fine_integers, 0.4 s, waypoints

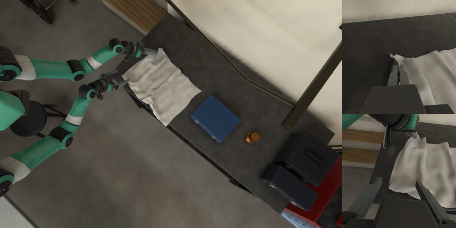R 330 292 72, 52 56 -65, 73 -68 0, 80. L 524 429 55, 76 14 -64, 38 -89 25, 3. Base. Camera 587 -144 1139, 0 19 -98, 100 -6 -1
32953,29227,7219,-23714,-10345,-10883,8000,52421,42937,5484,26978,7065,13032,269,0,0,0

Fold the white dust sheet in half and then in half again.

32954,29222,7267,-23759,-10338,-10872,8000,52378,43503,5692,27140,6996,13164,0,-1,9,-5
